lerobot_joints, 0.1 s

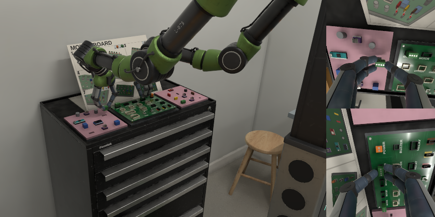R joints -18 26 69 -17 -61 -151, 660 -59 51, -4 0 -100, -99 12 4, 13, tips 0 -15 145, 12 15 146, -12 15 146. L joints -1 35 56 38 -95 84, 662 151 59, 0 3 -100, -14 -99 -3, 15, tips 0 17 145, 12 -16 146, -12 -15 147. Torso joints 827. Base. Camera -286 844 593, 61 -67 -43, -73 -68 3
{"right_j1.pos": -18.2, "right_j2.pos": 25.9, "right_j3.pos": 68.9, "right_j4.pos": -17.1, "right_j5.pos": -60.9, "right_j6.pos": -151.5, "right_grip.pos": 10, "right_thumb_x.pos": 0.0, "right_thumb_y.pos": -14.9, "right_thumb_z.pos": 144.8, "right_index_x.pos": 11.5, "right_index_y.pos": 15.4, "right_index_z.pos": 146.5, "right_middle_x.pos": -11.5, "right_middle_y.pos": 15.1, "right_middle_z.pos": 146.4, "left_j1.pos": -0.6, "left_j2.pos": 34.5, "left_j3.pos": 55.9, "left_j4.pos": 38.3, "left_j5.pos": -94.6, "left_j6.pos": 84.4, "left_grip.pos": 12, "left_thumb_x.pos": 0.0, "left_thumb_y.pos": 16.9, "left_thumb_z.pos": 144.6, "left_index_x.pos": 11.5, "left_index_y.pos": -15.7, "left_index_z.pos": 146.1, "left_middle_x.pos": -11.5, "left_middle_y.pos": -15.3, "left_middle_z.pos": 146.6, "t1.pos": 827.1, "forward.pos": 0.0, "left.pos": 0.0, "turn_left.pos": 0.0}

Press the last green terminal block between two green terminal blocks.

{"right_j1.pos": -17.2, "right_j2.pos": 22.2, "right_j3.pos": 78.6, "right_j4.pos": -15.7, "right_j5.pos": -66.3, "right_j6.pos": -154.3, "right_grip.pos": 10, "right_thumb_x.pos": 0.0, "right_thumb_y.pos": -15.2, "right_thumb_z.pos": 144.7, "right_index_x.pos": 11.5, "right_index_y.pos": 15.3, "right_index_z.pos": 146.5, "right_middle_x.pos": -11.5, "right_middle_y.pos": 15.0, "right_middle_z.pos": 146.4, "left_j1.pos": -6.0, "left_j2.pos": 35.7, "left_j3.pos": 57.4, "left_j4.pos": 38.5, "left_j5.pos": -93.2, "left_j6.pos": 90.6, "left_grip.pos": 0, "left_thumb_x.pos": 0.0, "left_thumb_y.pos": 10.2, "left_thumb_z.pos": 142.6, "left_index_x.pos": 11.5, "left_index_y.pos": -9.5, "left_index_z.pos": 144.0, "left_middle_x.pos": -11.5, "left_middle_y.pos": -8.2, "left_middle_z.pos": 144.3, "t1.pos": 827.2, "forward.pos": 0.2, "left.pos": -0.2, "turn_left.pos": 0.0}
